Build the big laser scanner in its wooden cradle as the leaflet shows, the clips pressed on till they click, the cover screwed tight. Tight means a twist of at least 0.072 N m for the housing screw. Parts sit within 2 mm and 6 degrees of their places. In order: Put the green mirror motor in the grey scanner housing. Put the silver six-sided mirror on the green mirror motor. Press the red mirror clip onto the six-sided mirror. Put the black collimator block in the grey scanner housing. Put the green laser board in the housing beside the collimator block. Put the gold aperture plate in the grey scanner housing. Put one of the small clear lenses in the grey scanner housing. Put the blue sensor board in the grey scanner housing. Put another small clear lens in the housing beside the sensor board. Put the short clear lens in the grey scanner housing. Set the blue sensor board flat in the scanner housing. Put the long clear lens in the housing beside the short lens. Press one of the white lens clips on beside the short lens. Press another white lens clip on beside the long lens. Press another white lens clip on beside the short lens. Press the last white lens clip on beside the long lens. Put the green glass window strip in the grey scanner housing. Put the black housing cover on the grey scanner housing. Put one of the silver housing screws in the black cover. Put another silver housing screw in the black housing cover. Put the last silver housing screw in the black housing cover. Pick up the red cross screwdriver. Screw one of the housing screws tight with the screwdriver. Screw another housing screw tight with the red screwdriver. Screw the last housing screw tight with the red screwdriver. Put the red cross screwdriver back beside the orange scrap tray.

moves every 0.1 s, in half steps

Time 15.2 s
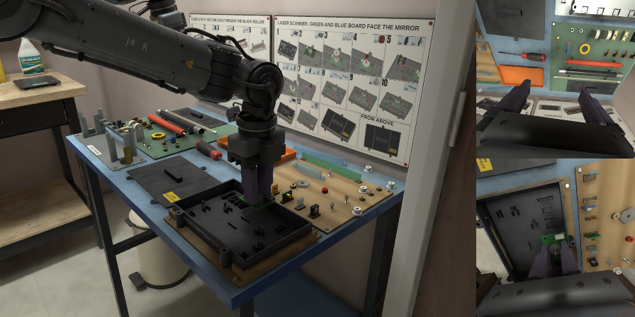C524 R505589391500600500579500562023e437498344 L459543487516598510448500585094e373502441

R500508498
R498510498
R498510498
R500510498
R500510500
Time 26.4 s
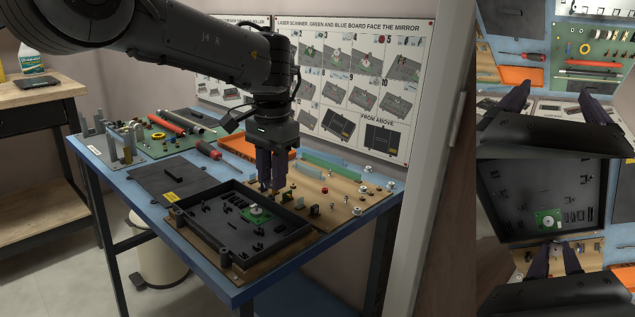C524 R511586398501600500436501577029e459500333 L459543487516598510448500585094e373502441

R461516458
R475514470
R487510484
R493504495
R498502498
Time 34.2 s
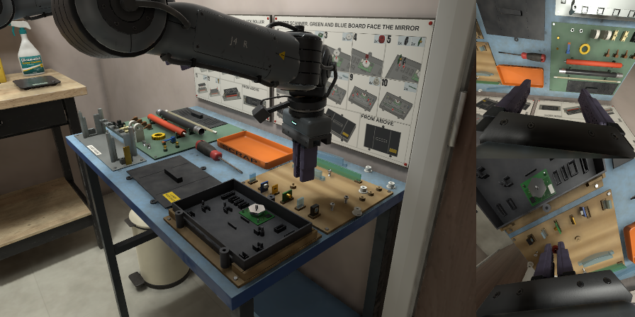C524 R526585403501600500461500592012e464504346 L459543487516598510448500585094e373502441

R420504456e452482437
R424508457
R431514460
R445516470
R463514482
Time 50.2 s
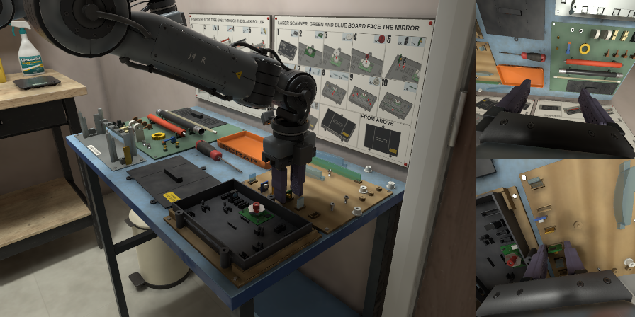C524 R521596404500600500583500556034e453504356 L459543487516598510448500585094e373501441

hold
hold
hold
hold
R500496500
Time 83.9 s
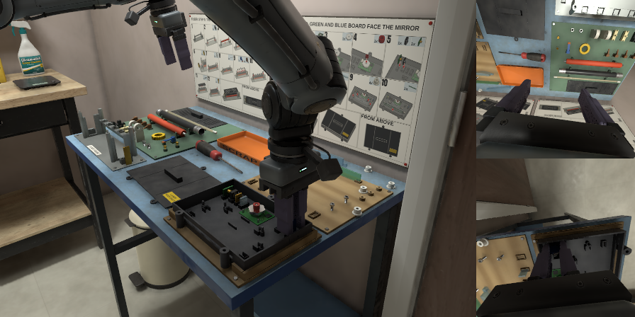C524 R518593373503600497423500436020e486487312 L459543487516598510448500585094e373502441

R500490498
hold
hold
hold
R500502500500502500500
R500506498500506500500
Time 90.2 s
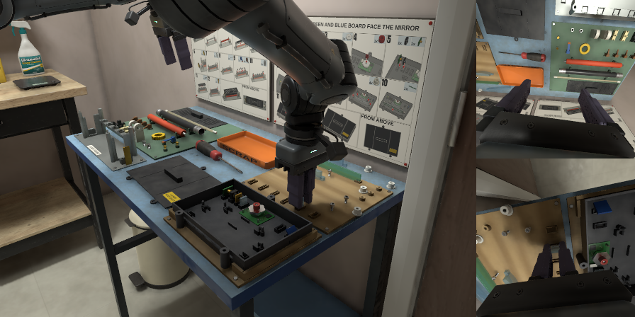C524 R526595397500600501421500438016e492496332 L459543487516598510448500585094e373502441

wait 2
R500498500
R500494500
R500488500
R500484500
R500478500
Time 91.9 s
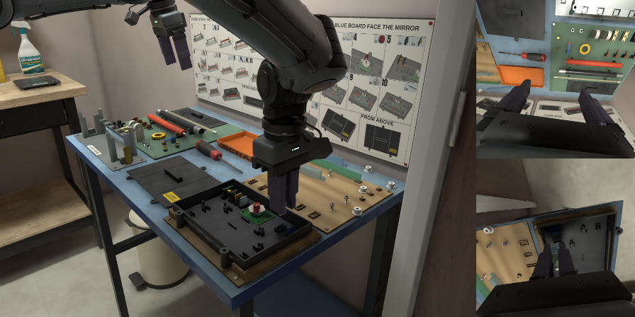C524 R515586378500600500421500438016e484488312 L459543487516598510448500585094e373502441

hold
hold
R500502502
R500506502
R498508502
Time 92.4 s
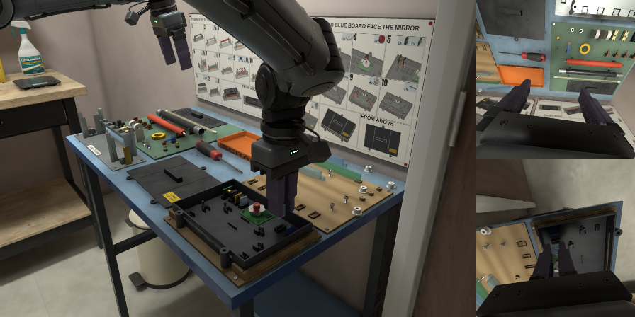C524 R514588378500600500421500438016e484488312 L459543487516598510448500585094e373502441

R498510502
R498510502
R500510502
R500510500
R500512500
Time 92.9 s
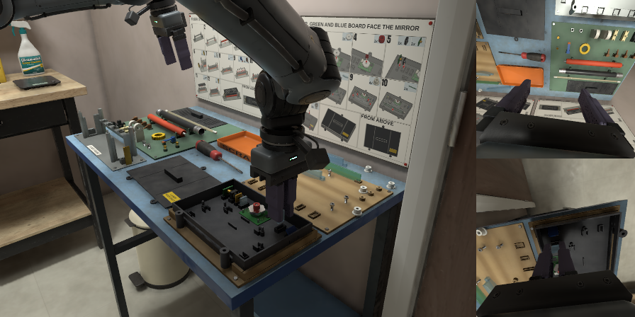C524 R514590378500600500421500438016e484488313 L459543487516598510448500585094e373502441

R500512500
R500510500
R500510500
R498510500
R500510500
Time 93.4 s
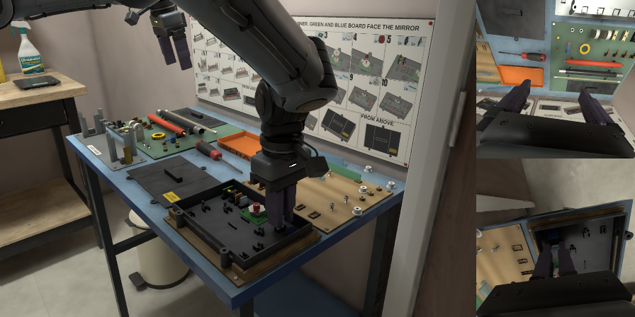C524 R514593378500600500421500438016e484489314 L459543487516598510448500585094e373502441

R500510500
R500510500
hold
R500500500
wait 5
R500500500500500500505
hold
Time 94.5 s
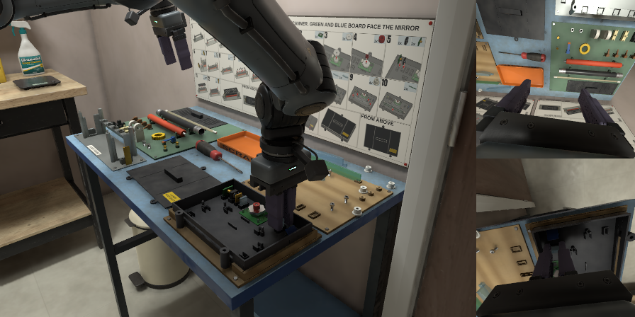C524 R514594378500600500421500438016e484489314 L459543487516598510448500585094e373502441

hold
hold
R500498500
R500494500
R500486500
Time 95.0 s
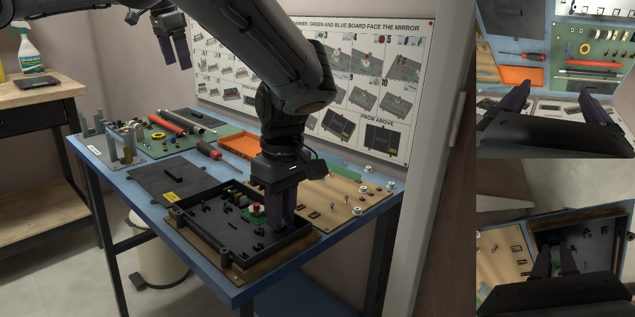C524 R514594378500600500421500438021e484489314 L459543487516598510448500585094e373502441

R500478500
R503472504
R507468517
R514470538
R527482567
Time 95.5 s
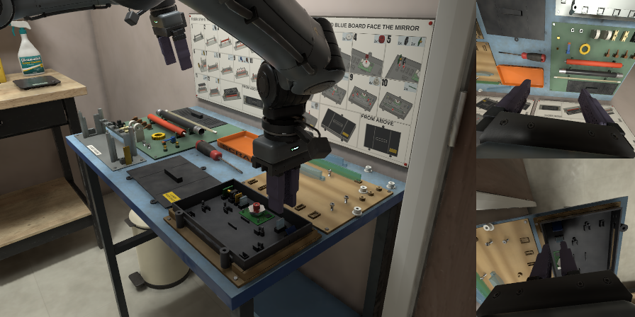C524 R516586382500600500421500438021e484490315 L459543487516598510448500585094e373502441

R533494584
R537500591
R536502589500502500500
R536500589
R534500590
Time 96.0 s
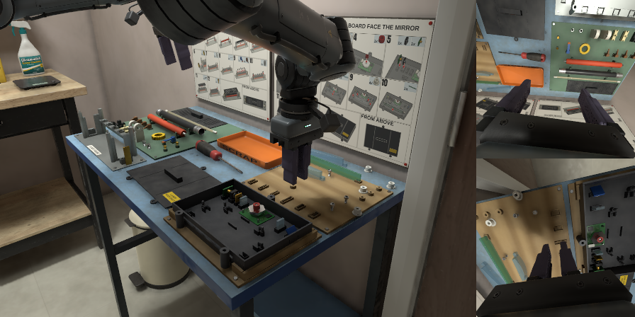C524 R525586406500600500421500439021e491498338 L459543487516598510448500585094e373502441

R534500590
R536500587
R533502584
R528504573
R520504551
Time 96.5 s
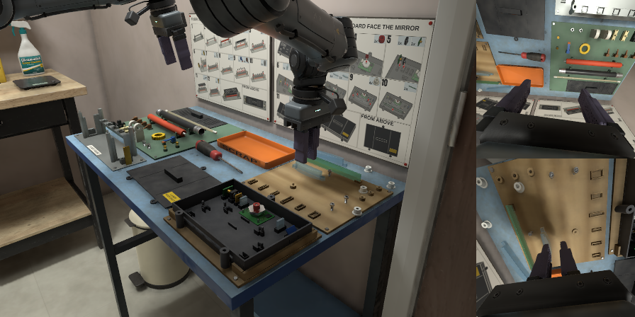C524 R534587429500600500421500439021e500499360 L459543487516598510448500585094e373502441

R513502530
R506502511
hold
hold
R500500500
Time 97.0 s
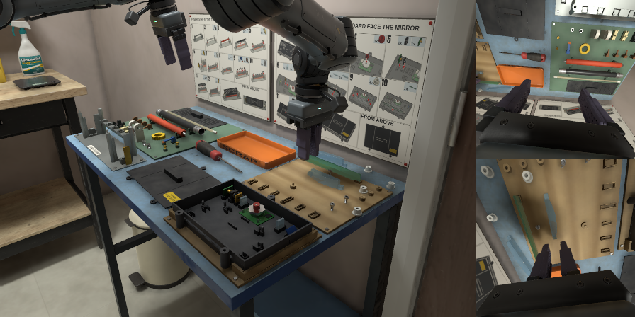C524 R536587433500600500421500439021e501498364 L459543487516598510448500585094e373502441

hold
hold
R507500491500502500506
R513498482
R523496466500500500500
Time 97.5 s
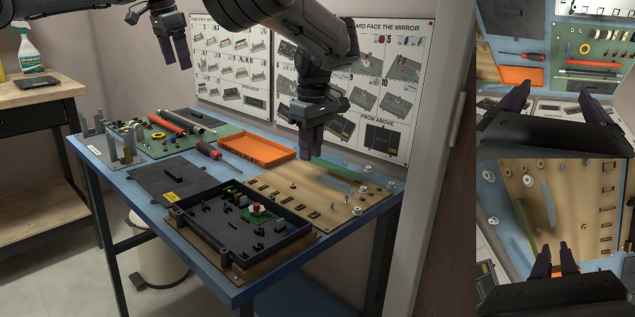C524 R537587431500600500420500440021e502498363 L459543487516598510448500585094e373502441

R529498455
R532500448500500500497
R533502452
R525502466
R515502477
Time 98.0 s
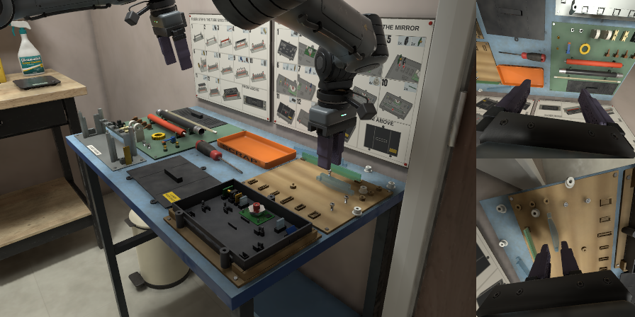C524 R545587419500600500420500439024e504496356 L459543487516598510448500585094e373502441

R506502489
hold
hold
hold
hold
R502510498500498500500
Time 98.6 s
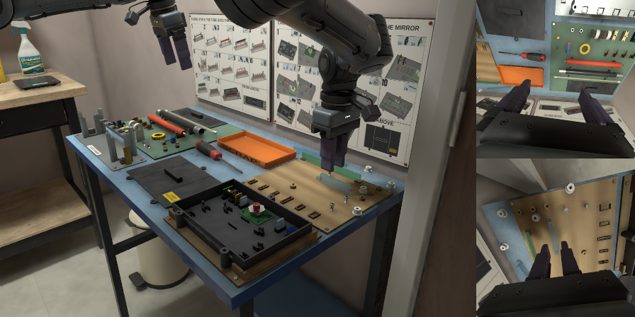C524 R546587418500600500421500439024e505496355 L459543487516598510448500585094e373502441

R503522495
R503530495
R503534495
R502530498
R500524500
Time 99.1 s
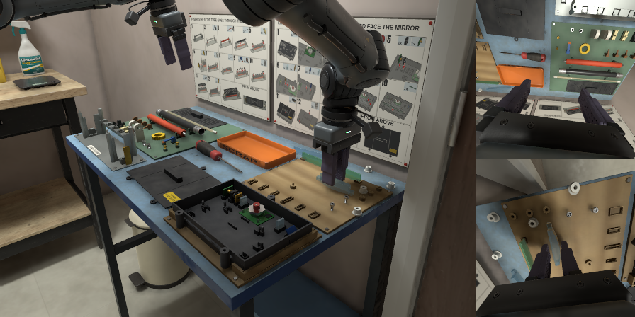C524 R547595417500600500421500439024e506496356 L459543487516598510448500585094e373502441

R500512500
hold
hold
hold
R500500500500500500487
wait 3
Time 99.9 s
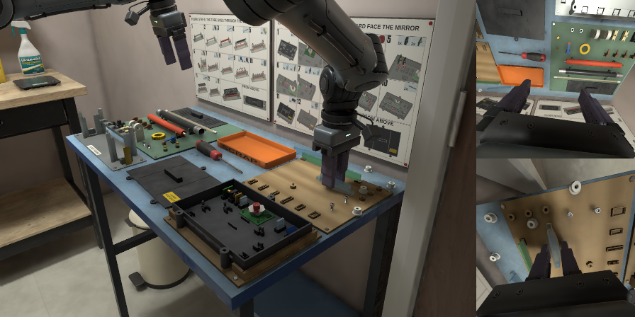C524 R547596417500600500421500439024e506496357 L459543487516598510448500585094e373502441

hold
hold
hold
R500498500
R500494500
R500488500
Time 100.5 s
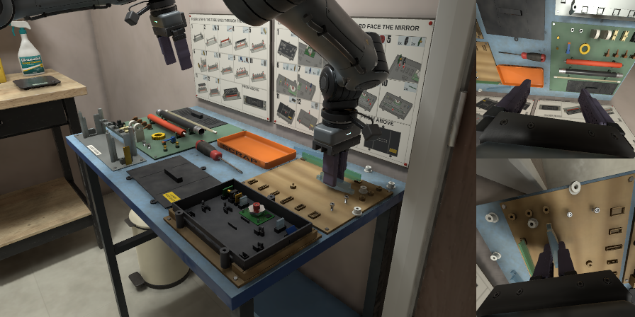C524 R547595417500600500421500439014e506496357 L459543487516598510448500585094e373502441

R500484500e491504495
R500478500
R496472501
R491458495
R479452485
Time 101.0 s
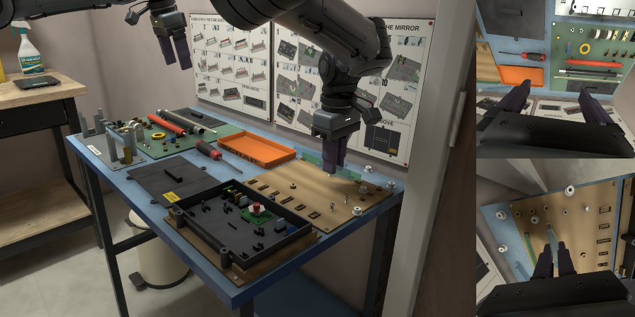C524 R546587416500600500421501439014e504497354 L459543487516598510448500585094e373502441

R452468467
R428488453
R415498447
R414502445
R415502447
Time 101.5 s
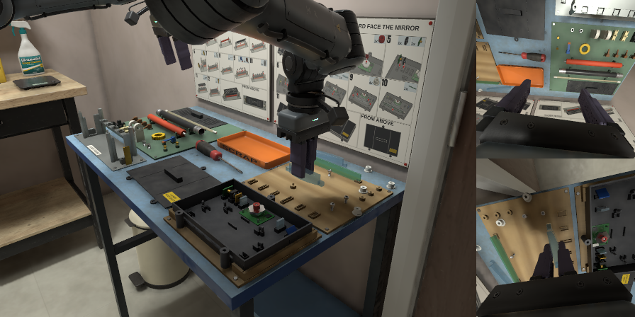C524 R526584403500600500421500439014e492498337 L459543487516598510448500585094e373502441

R415502447
R415502447e454480428
R417502446e458474428
R419508450e473468431
R430516454500498500500e487468441
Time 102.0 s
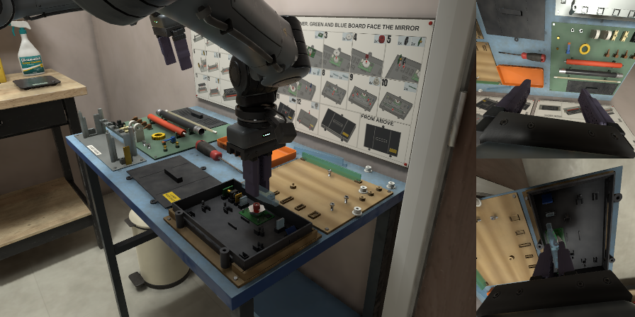C524 R503585389500600500421500439014e481492318 L459543487516598510448500585094e373502441

R448516466
R466514479
R484508490
hold
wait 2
R500502502
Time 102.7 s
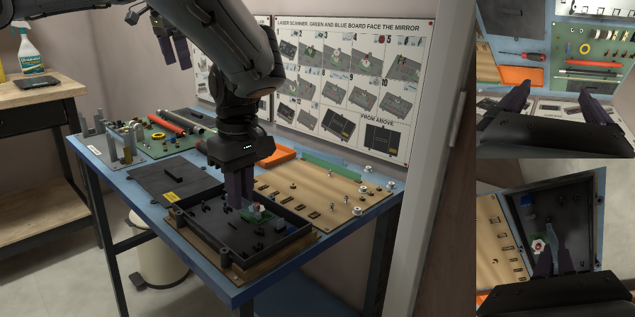C524 R497587385500600500422500438014e480488311 L459543487516598510448500585094e373502441

R500506502
R500510502
R500510502
R500510502
R500510500
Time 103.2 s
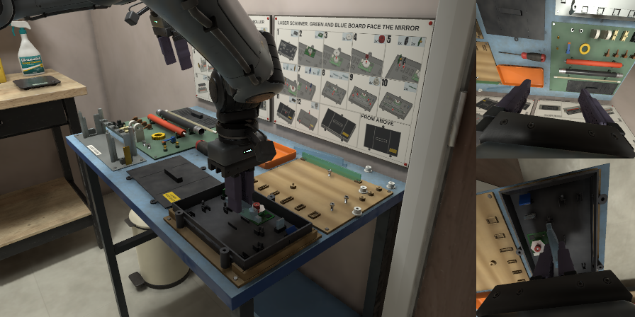C524 R497590385500600500422500438014e481489312 L459543487516598510448500585094e373502441

R500510500
R500510500
R500510500
R500510500
R500510500
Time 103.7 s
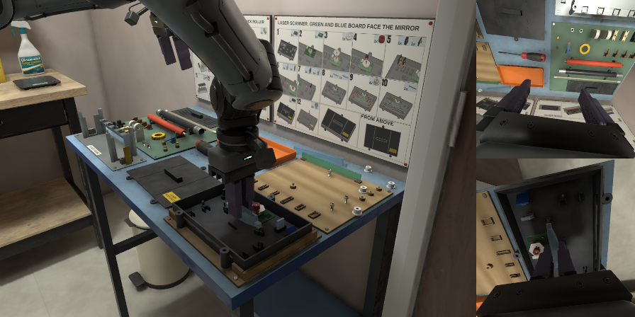C524 R497593385500600500421500438014e481489313 L459543487516598510448500585094e373502441

R500510500
R500510500
R500510500
R500508500
hold
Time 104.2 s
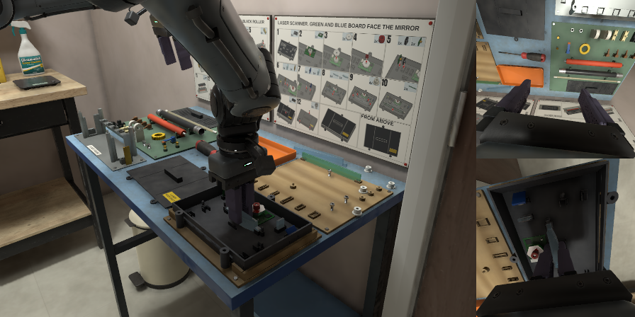C524 R497595385500600500421500438014e482490314 L459543487516598510448500585094e373502441

hold
R500502500500500500515
R500502500500500500505
hold
hold
R505496503
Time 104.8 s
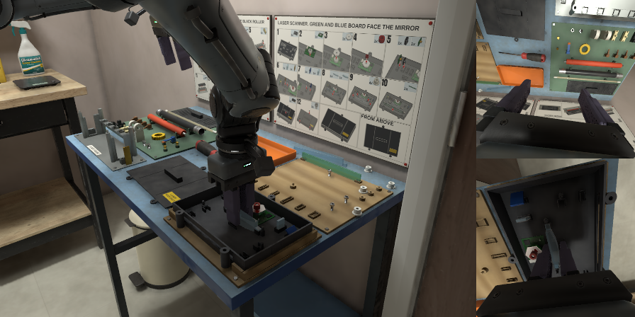C524 R497595385500600500421500438019e482490314 L458543487516598510448500585094e373502441

R502490500
R500484498
R500476500
R506468497498500498500
R517460491491500491500
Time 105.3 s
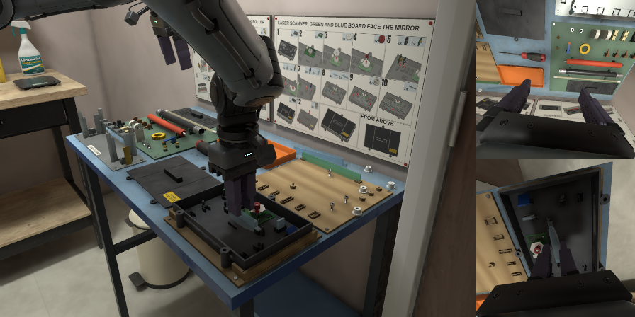C524 R497590385501600499421500438019e481489312 L459543487516598510448500585094e373502441

R534466483477500483500
R553482474466500475500
R562494470459500468500
R564496470459500468500
R553494475465500473500
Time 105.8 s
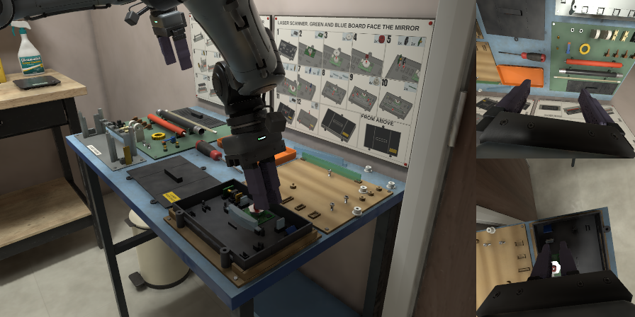C524 R511585378524592470422500438019e490490318 L459543487516598510448500585094e373502441

R534496483477500481500
R519498489486500490500
hold
hold
R500500500
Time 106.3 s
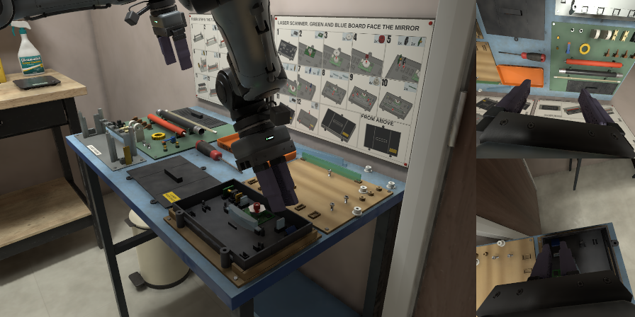C524 R516584375532585459421500438019e495491322 L459543487516598510448500585094e373502441

hold
R500504500502500502506
R500510500507500505500
R502516500514500512500
R502524500523500517500
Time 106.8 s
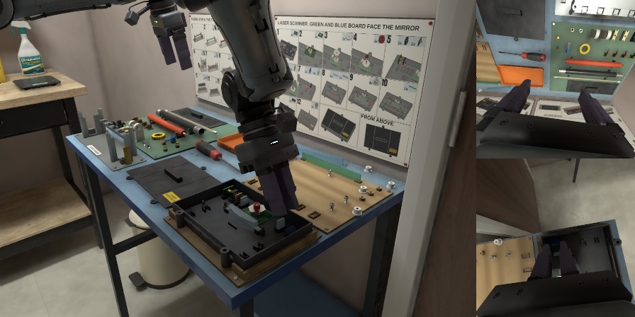C524 R516587376526590466421500438024e494490320 L459543487516598510448500585094e373502441

R502530500523500517500
R504532497516500512500
R503530495509500507500
R505524495
R505516495
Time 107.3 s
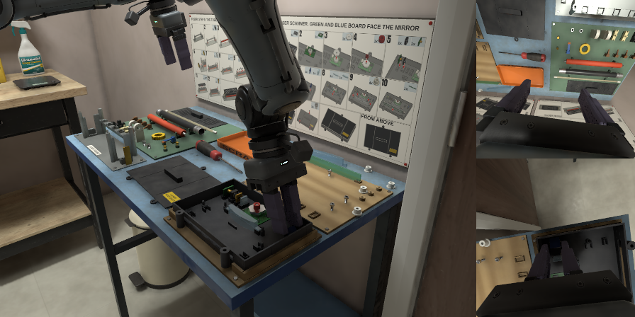C524 R517595374519595476421500438025e493489318 L459543487516598510448500585094e373502441

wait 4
R498500500500500500491
hold
R500500500
hold
hold
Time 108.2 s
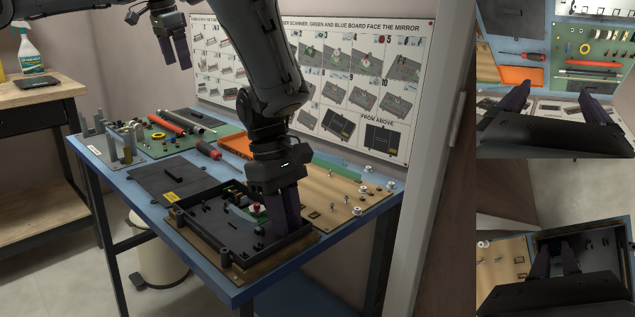C524 R517595374519595476421500438019e494489318 L459543487516598510448500585094e373502441

hold
hold
R500496500
R500492500
R500488500
R500486500
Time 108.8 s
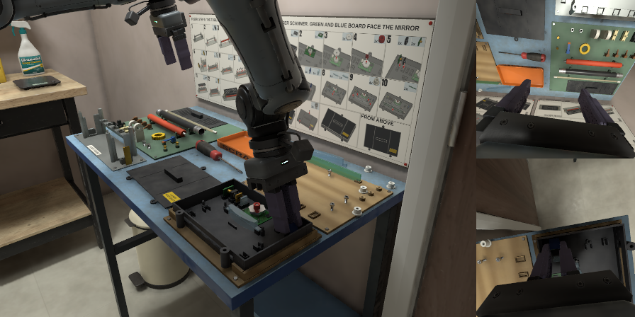C524 R517593374519595476421500438020e493489318 L459543487516598510448500585094e373502441

R500478500
R500470500
R500460500507500505500
R498458500516500514500
R500476498528500524500
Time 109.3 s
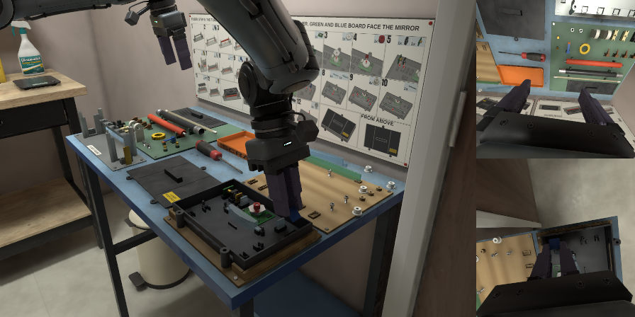C524 R517585375515597482421500438020e487488313 L459543487516598510448500585094e373502441

R502498498541500532500
R500508498548500537500
R500508498549500539500e502490490
R500506500547500539500e510498500
R498504500544502536500
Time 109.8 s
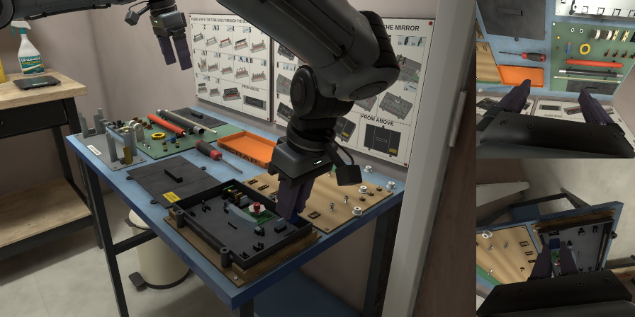C524 R517585374481595523421500438020e485486309 L459543487516598510448500585094e373502441

R502500500532502525500
R502498500521500515500
R500500502511500508500
R500500500
hold
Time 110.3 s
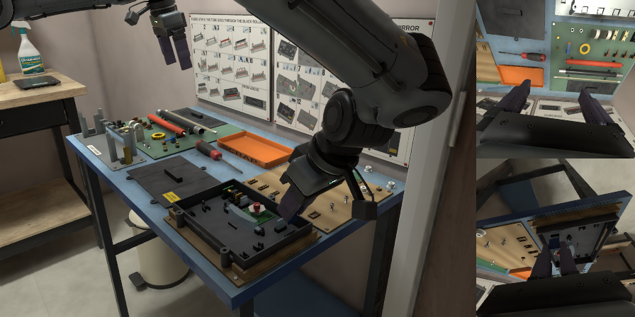C524 R517585374469586540421500439020e488486311 L459543487516598510448500585094e373502441

hold
R500508500498500498500
R498514502
R498516502498500498500
R500516502
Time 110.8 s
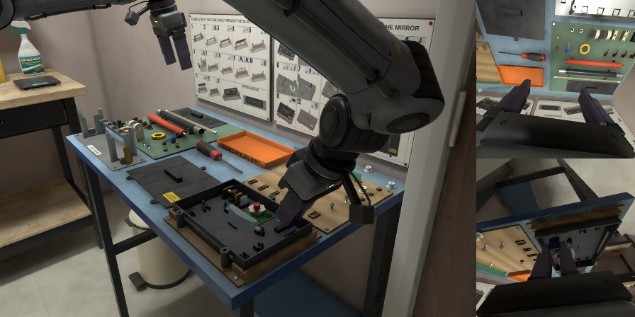C524 R517588374470587539421500439020e488487312 L459543487516598510448500585094e373502441

R500514500
R500512500
hold
hold
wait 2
R500502500
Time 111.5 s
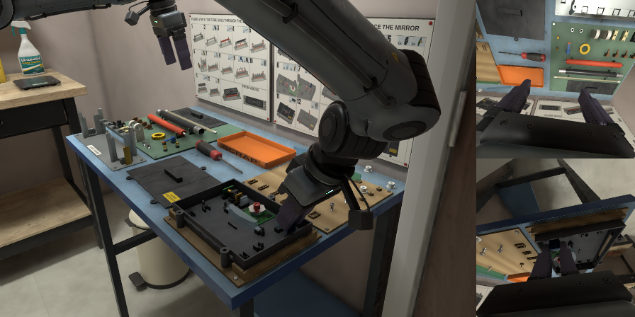C524 R517590374470587539421500439020e488487313 L459543487516598510448500585094e373502441

R500506500500500502500
R500508500
R502508500
R502510500
R500512500
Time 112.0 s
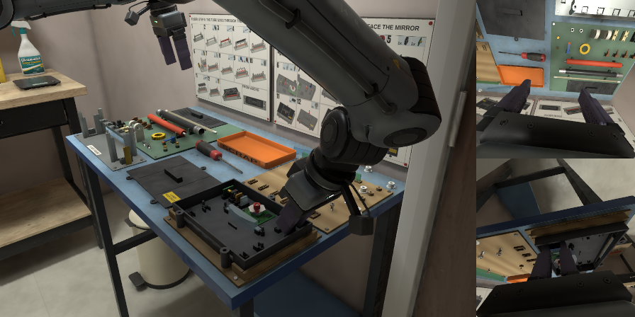C524 R517592374469587539421499439020e489488315 L459543487516598510448500585094e373502441

R500508500
hold
R500500500
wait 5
R500500500500500500514
R500500500500500500505
hold
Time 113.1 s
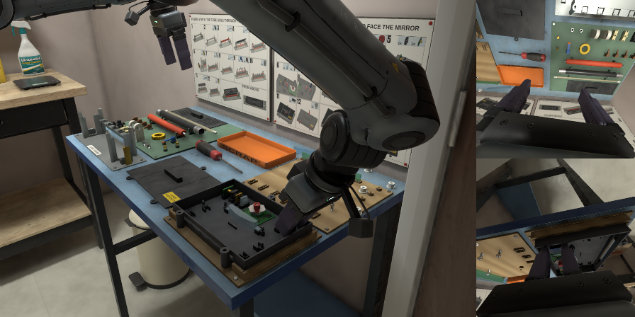C524 R517593374469587539421499439032e489488315 L459543487516598510448500585094e373502441

hold
R500498500
R500492500
R500484500
R500476500
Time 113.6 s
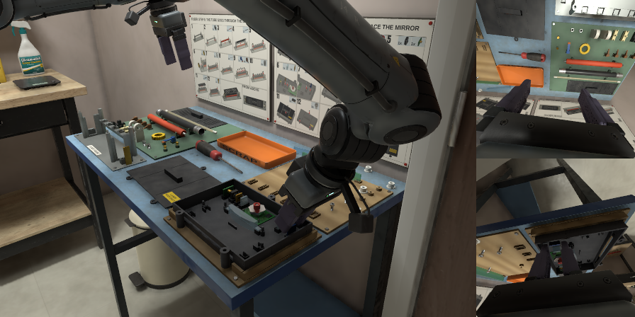C524 R517590374469587539421499439025e489488314 L459543487516598510448500585094e373502441

R503470506
R507466519499500496500
R515472542497498492500
R523486569494496487500
R528498589494496485500
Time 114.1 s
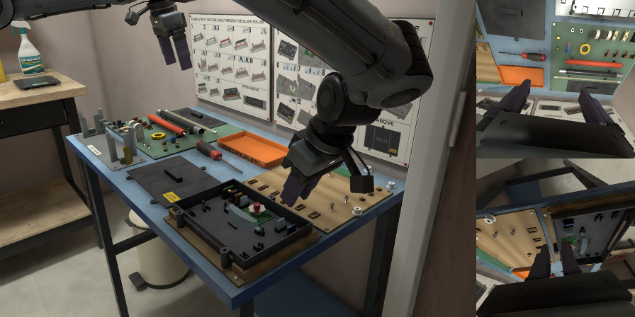C524 R521584386475590536422503437025e490488315 L459543487516598510448500585094e373502441

R528502591491496483500
R530502588491494483500
R530502588493494483500
R530502588493496483500e512524565
R528502589491496483500e513522569
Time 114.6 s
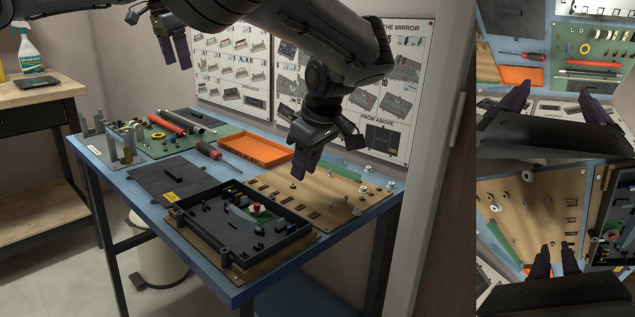C524 R529585410488595528426510433025e495495331 L459543487516598510448500585094e373502441

R530502588491494483500e519518570
R532500588493494481500
R530500588493496481500
R528500589491496483500
R530500590491496483500
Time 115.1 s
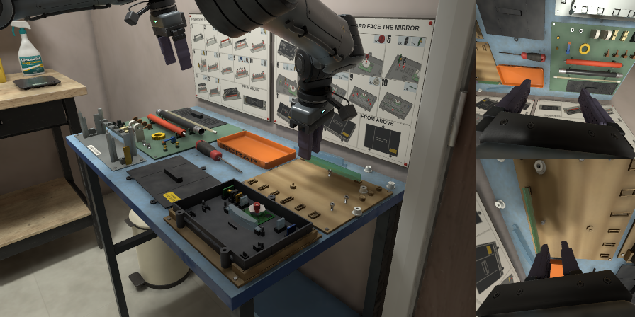C524 R537585435503598520432517429025e501498351 L459543487516598510448500585094e373502441

R532500590493494483500
R527504585494494485500
R527506581494498487500
R521508568497500492500
R513508546
